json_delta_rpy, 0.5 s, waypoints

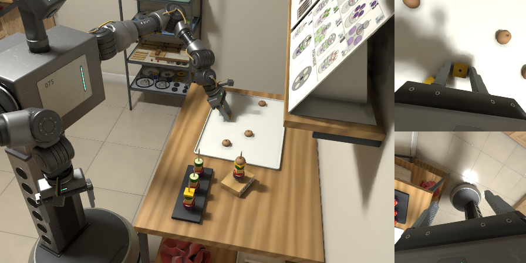R 402 -309 224, 0 0 -100, -57 -82 0, 110. L 489 559 21, 53 14 -84, 25 -97 0, 44. Base. Camera 1005 -741 1053, -35 69 -63, 88 48 3

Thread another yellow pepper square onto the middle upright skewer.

{"right": {"position": {"x": -0.1, "y": -0.3, "z": -0.1}}, "left": {"position": {"x": 0.1, "y": -0.5, "z": 0.5}, "rotation": {"roll": 0.0, "pitch": 0.0, "yaw": 0.4}, "grip": 0.00}}
